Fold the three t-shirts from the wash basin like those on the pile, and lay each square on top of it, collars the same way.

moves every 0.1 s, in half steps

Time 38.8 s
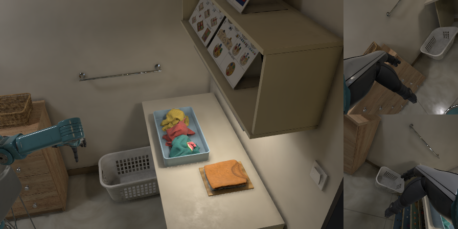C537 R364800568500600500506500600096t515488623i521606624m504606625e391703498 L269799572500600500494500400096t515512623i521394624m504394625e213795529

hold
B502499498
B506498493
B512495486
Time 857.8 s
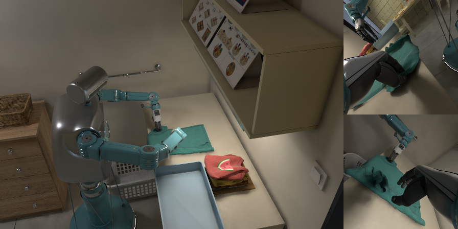C537 R495819602499599515494485599037t515521624i521574626m504573626e466757511 L466842665503599490473511596001t516459622i520444624m504443624e392798706

R482520514
R482520514498498501500
R482518514496498501500
R482518514
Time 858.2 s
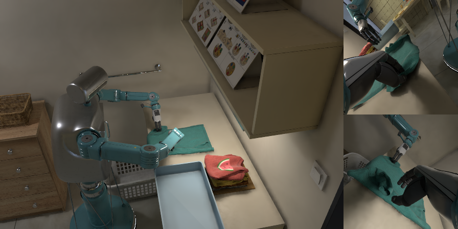C537 R491823605499599513492487599037t515521624i521574626m504573626e466758514 L466842665503599490473511596001t516459622i520444624m504443624e392798706

R483518511497496499500
R485520510
R485520510498496501500
R486522508498498501500
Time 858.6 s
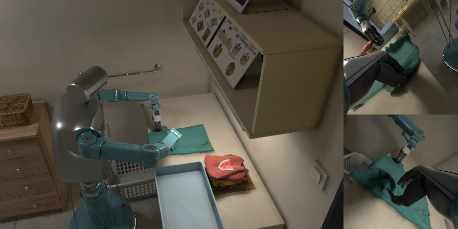C537 R487827607499599512489488599037t515521624i521574626m504573626e467759516 L466842665503599490473511596001t516459622i520444624m504443624e392798706

R490522506497498499500
R490522506496496500500
R490522506496496500500
R491522506
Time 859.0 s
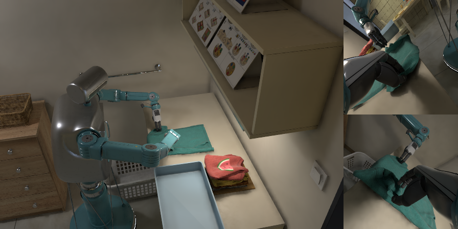C537 R485831608499600509487491599037t515521624i521574626m504573626e467761518 L466842665503599490473511596001t516459622i520444624m504443624e392798706

R495522504
R499524503e502508510
R501524502
R501522502
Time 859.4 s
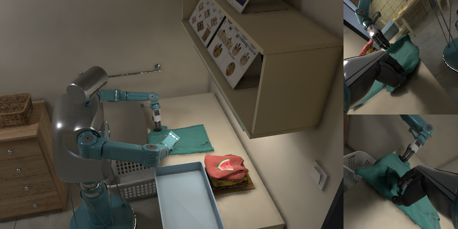C537 R484836609499600509487491599037t515521624i521574626m504573626e467763520 L466842665503599490473511596001t516459622i520444624m504443624e392798706

R500514500
hold
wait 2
Rt501501500i500498500m500499500
Rt501505499i500496499m500498499
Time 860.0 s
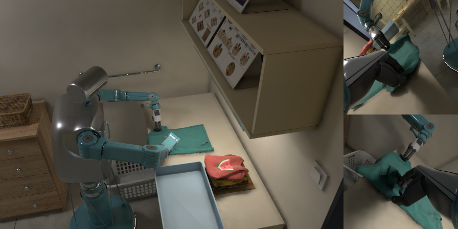C537 R484838609499600509487491599037t515521624i521573626m504573626e467764520 L466842665503599490473511596001t516459622i520444624m504443624e392798706

Rt500502500i500497500m500498500
Rt500503500i500497500m500498500
Rt500508499i500494499m500497499
Rt500499500i500499500m500499500
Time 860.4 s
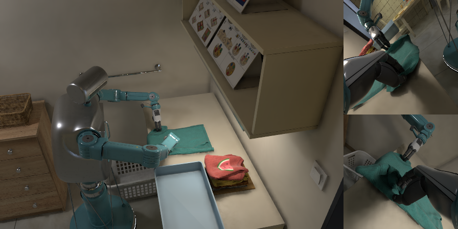C537 R484838609499600509487491599026t515527624i521567625m504570625e467764520 L466842665503599490473511596001t516459622i520444624m504443624e392798706

Rt500504499i500496499m500497499
Rt500498501i500500501m500499501
Rm500501500
R501502502498498501500t500505499i500496499m500498499
Rt500499500i500499500m500499500
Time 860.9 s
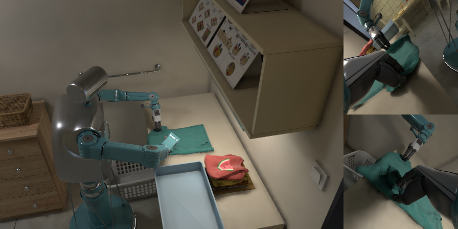C537 R484838609499600509486491599026t515527624i521566625m504569625e467764520 L466842665503599490473511596001t516459622i520444624m504443624e392798706

R500500500500500500500t500506499i500495499m500497500
Rt501510497i500493498m500496499
Rt501515496i500490497m500495498
Rt501510497i500494498m500496499
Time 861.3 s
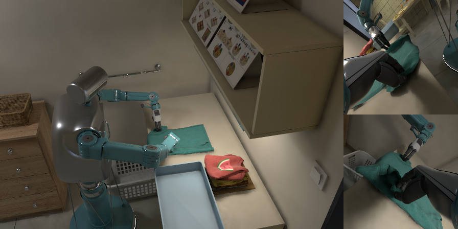C537 R484838609499600509486491599009t516537622i521558623m504564624e467764520 L466842665503599490473511596001t516459622i520444624m504443624e392798706

Rt501507498i500496499m500497500
Rt500504499i500497499m500497500
Rt500504500
Ri499497500m500498500
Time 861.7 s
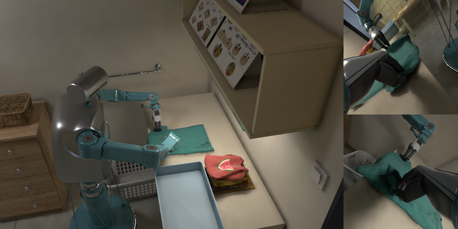C537 R484838609499600509486491599000t516543620i521555622m504561623e467764520 L466842665503599490473511596001t516459622i520444624m504443624e392798706

Rt500504500i499496500m500498500
Rt500505499i500495499m500497500
Ri500494498m500497499
Rt501506498i500494498m500497500
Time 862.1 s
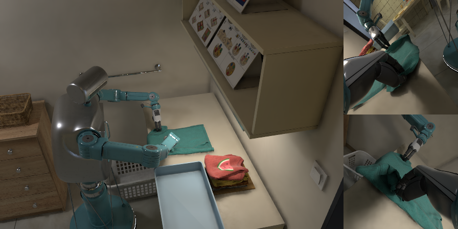C537 R484838609499600509486491599000t516544621i521554623m504558623e467764520 L466842665503599490473511596001t516459622i520444624m504443624e392798706

Ri499493498m500497500
Rt501506498
Rt501507498
Ri500492497m500498499
Rt501508497
hold
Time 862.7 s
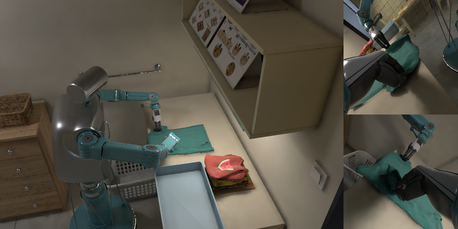C537 R484838609499600509486491599000t515545621i521553624m504554623e467764520 L466842665503599490473511596001t516459622i520444624m504443624e392798706

Rm500499500
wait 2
R498494505i499492497
R497488510503500501500
R496482512504500500500
R496482512t502508497
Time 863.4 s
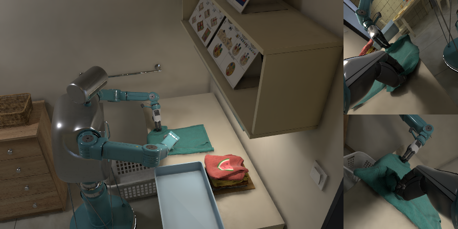C537 R484836610499599510486490599000t515545621i521553624m504554623e467764520 L466842665503599490473511596001t516459622i520444624m504443624e392798706

R496482512503500501500
R496482512504500500500i499491497m500499500
R500502500500500500500t500494503i500501501m500502502 L500500500
Rt500497503i500498501m500499502
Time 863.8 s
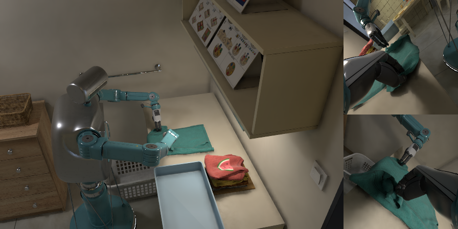C537 R483833612499599512486488598000t515544622i520553625m504554623e468763521 L466842665503599490473511596001t516459622i520444624m504443624e392798706

Rt500499502i501497501
Rt500502501m500496501
Rt501505499i500496499m500499500
Rt501512496i499491496m500497498
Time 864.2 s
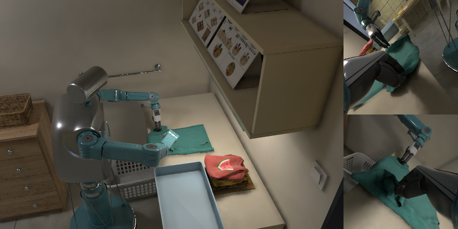C537 R483834612499599511486489598000t515541625i521552626m504552625e467763521 L466842666503599490473511596001t516459622i520443624m504443624e392798706

R499498496t501510496i499493497m500499498
R496496489496500500500t501498499i500505500m500507500
R494500485t501483500i501517501m500514501
R496510491t501477501i501521500m500517501
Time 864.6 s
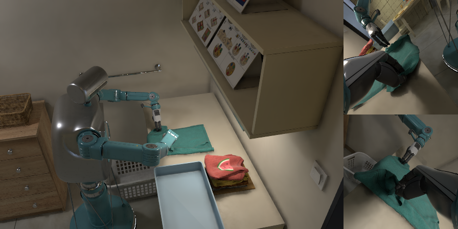C537 R483833611499600509486490599000t515542624i521554626m504555624e467761520 L466842665503599490473511596001t516459622i520443624m504443624e392798706

R500518496i500517500m500516501
R501520497t500489500
R499522498m500505500
R499522498
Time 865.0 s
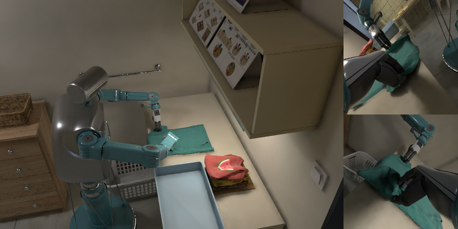C537 R482837609499600509486491599037t515521624i522573626m504573626e467764519 L466842665503599490473511596001t516459622i520443624m504443624e392798706

R499516498
R499508498
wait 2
Rt500503500i500497500m500498500
Ri500497499m500499500
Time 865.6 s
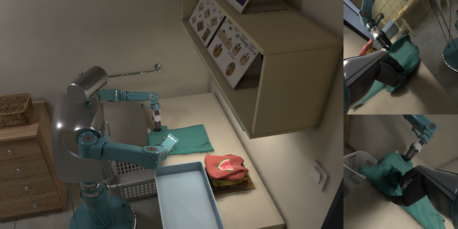C537 R482840609499600509486491599038t515520624i521573626m504573625e467766519 L466842666503599490473511596001t516459622i520443624m504443624e392798706

Rt500510498i499492498m500497499
Rt501516496i499489497m500495498
Rt501517496i499489498m500494499
Rt501513497m500495499
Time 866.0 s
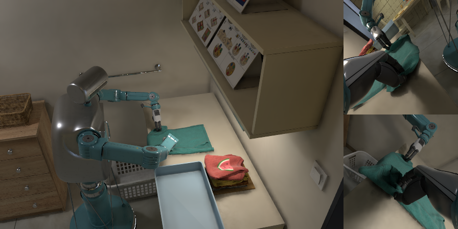C537 R482840609499600509486491599015t516535621i521562623m504568624e467766519 L466842665503599490473511596001t516459622i520443624m504443624e392798706

Rt501508498i500495499m500496499
Rt500506499i500495499m500496500
Ri500495499m500496500
Rt500505499i500495499m500496500
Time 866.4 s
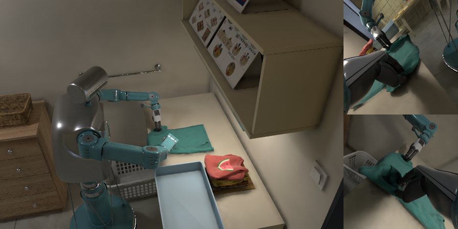C537 R482840609499600509486491599005t516541621i520559623m504564623e467766519 L466842665503599490473511596001t516459622i520443624m504443624e392798706

Rt501506498i500493498m500496499
Rt501507498
Ri500492498m500497500
hold
Rt500508498
Rt500509497i499491497m500497499
hold
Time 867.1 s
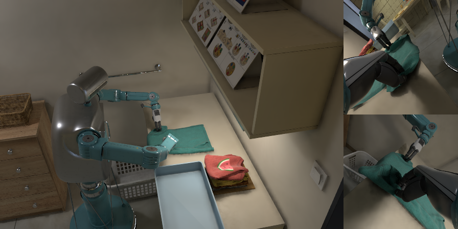C537 R482840609499600509486491599002t516541622i520558624m504559624e467766519 L466842666503599490473511596001t516459622i520443624m504443624e392798706

Rt500510496m500497499
Ri500490497
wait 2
Rm500497499
hold
Rt501511496
hold
Ri499490496
R500498500
R500492504
R499486507502500499500
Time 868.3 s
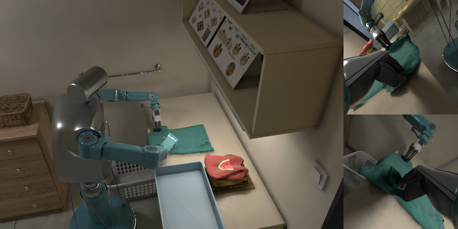C537 R482839609499600509486491599001t516541622i520557625m504558624e467765520 L466842665503599490473511596001t516459622i520443624m504443624e392798706

R497484510503500501500
R499484509503500501500
R500484511503500501500e501492504
R499484509504498500500
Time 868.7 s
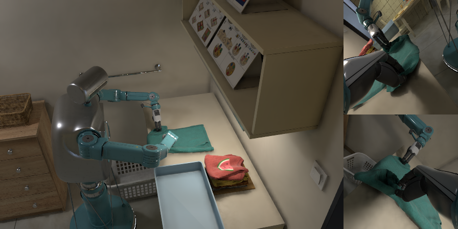C537 R482835612498599511486489598001t516541622i520557625m504558624e467764520 L466842665503599490473511596001t516459622i520444624m504443624e392798706

R499484509
R500486506503500501500
hold
R501498502
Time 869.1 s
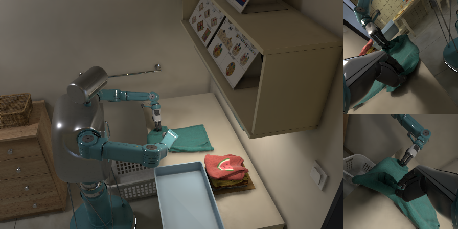C537 R482833613498599513486487598001t516541622i520557625m504558624e467763520 L466842666503599490473511596001t516459622i520443624m504443624e392798706

R500500500
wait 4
R500506496
R501512491
R502514488497500499500
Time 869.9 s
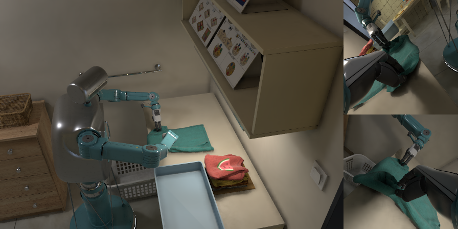C537 R482834612498599513486487598001t516541622i520557625m504558624e467764519 L466842666503599490473511596001t516459622i520443624m504443624e392798706

R504514488
R502514488497502499500
R501514487497502499500
R502510488497500499500
